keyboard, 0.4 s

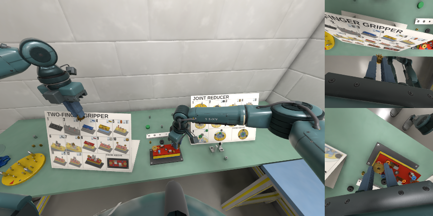R 79 498 327, 0 100 0, -66 0 -75, 26. L -316 267 306, 0 100 0, 100 0 -9, 12. Base. Head 5 38. Camera 596, 0 62 79, 100 0 0

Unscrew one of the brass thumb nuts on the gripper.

R> q51 x26 L> x12
